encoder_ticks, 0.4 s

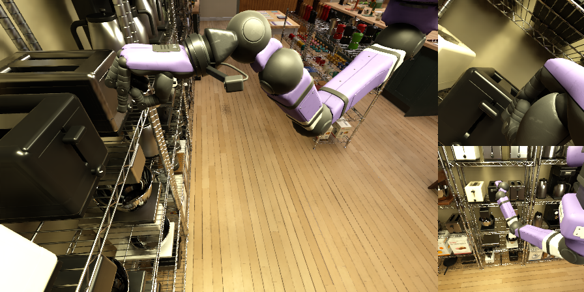R joints -57 63 80 42 -61 -33, 516 586 1546, 50 39 -77, 62 46 63, 0, tips 21 45 80, 18 50 119, 6 37 87, -9 31 78, -20 32 71. Torso joints 499. Base. Camera 265 790 1730, 26 -67 -70, -93 -37 0
1400,2766,2958,2531,1357,1669,0,21,45,80,18,50,119,6,37,87,-9,31,78,-20,32,71,499,0,0,2048

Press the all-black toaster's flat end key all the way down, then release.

1411,2769,2924,2467,1389,1726,0,21,45,80,18,49,120,6,37,87,-8,31,79,-19,32,71,499,0,0,2048
